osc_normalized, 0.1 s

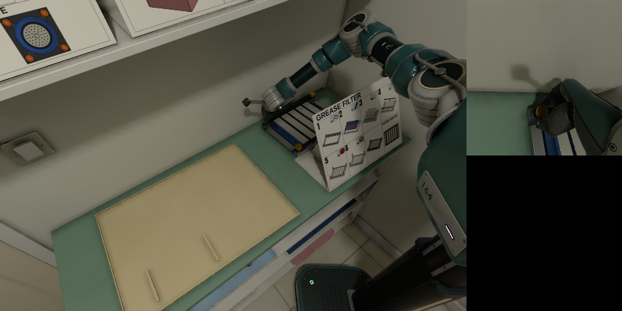R 359 -619 902, 1 0 -100, 4 -100 0, 13, tips 15 27 124, 16 64 126, 6 45 63, -11 43 56, -22 42 51. Base. Camera 416 225 1649, 8 -65 -76, -100 -4 -7

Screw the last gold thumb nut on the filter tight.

[0.000, 0.000, 0.000, 0.000, 0.000, 0.000, 0.68, -0.001, -0.008, 0.000, 0.000, 0.010, 0.001, 0.000, 0.000, 0.000, 0.000, 0.000, 0.000, 0.000, 0.000, 0.000, 0.000, 0.000, 0.000]
